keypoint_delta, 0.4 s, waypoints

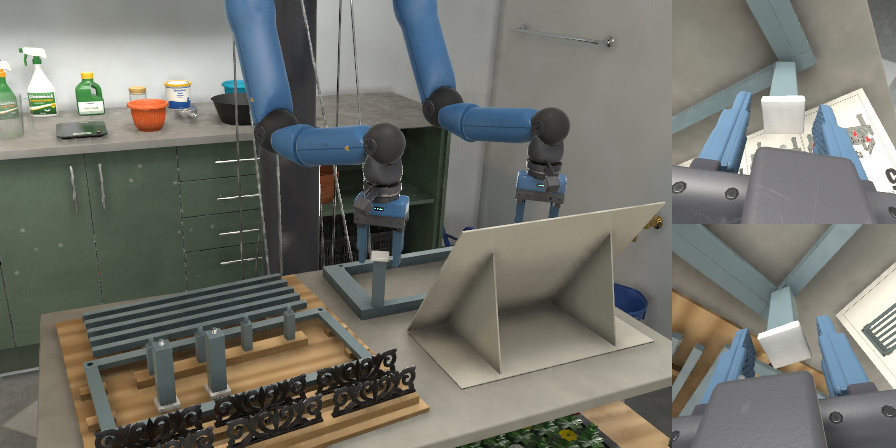R 94 516 1134, 1 100 0, 96 -1 -28, 55. L 427 509 1268, -1 100 1, 96 1 -28, 55. Base. Camera 1492, 1 37 93, 100 -2 0

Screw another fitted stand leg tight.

R501499501532500481464501515 L500500500465500517537501482 B500500500
